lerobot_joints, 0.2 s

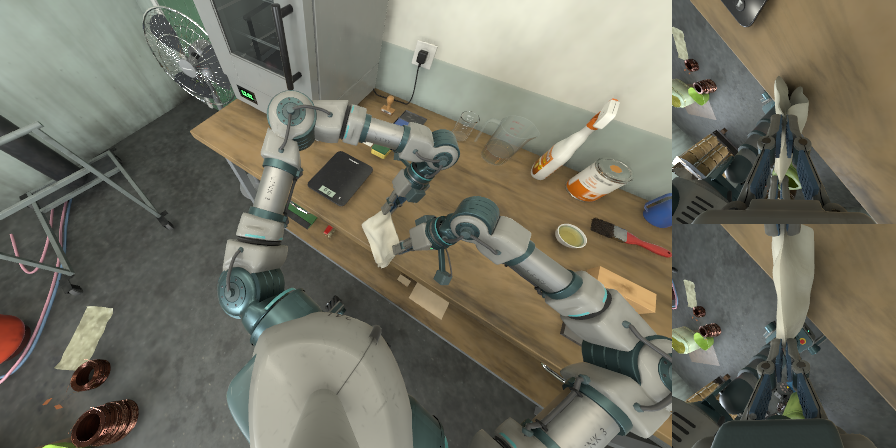R joints 102 21 -81 111 -69 78 -139, 354 59 1028, -18 34 -92, 73 -59 -36, 3. L joints 124 29 -114 95 -54 98 110, 436 155 1027, -32 18 -93, 72 -59 -36, 4. Torso joints 306. Base. Camera 82 43 1590, 34 31 -89, 66 -75 0
{"right_j1.pos": 102.0, "right_j2.pos": 21.3, "right_j3.pos": -81.5, "right_j4.pos": 110.6, "right_j5.pos": -68.8, "right_j6.pos": 77.7, "right_j7.pos": -139.3, "right_grip.pos": 3, "left_j1.pos": 123.8, "left_j2.pos": 28.5, "left_j3.pos": -114.0, "left_j4.pos": 95.5, "left_j5.pos": -54.5, "left_j6.pos": 98.0, "left_j7.pos": 110.3, "left_grip.pos": 4, "t1.pos": 306.5, "forward.pos": 0.0, "left.pos": 0.0, "turn_left.pos": 0.0}

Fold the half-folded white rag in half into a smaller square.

{"right_j1.pos": 98.6, "right_j2.pos": 24.6, "right_j3.pos": -81.8, "right_j4.pos": 107.9, "right_j5.pos": -67.9, "right_j6.pos": 77.8, "right_j7.pos": -145.7, "right_grip.pos": 0, "left_j1.pos": 120.0, "left_j2.pos": 22.3, "left_j3.pos": -114.7, "left_j4.pos": 86.4, "left_j5.pos": -54.4, "left_j6.pos": 100.2, "left_j7.pos": 107.7, "left_grip.pos": 0, "t1.pos": 306.5, "forward.pos": 0.0, "left.pos": 0.0, "turn_left.pos": 0.0}
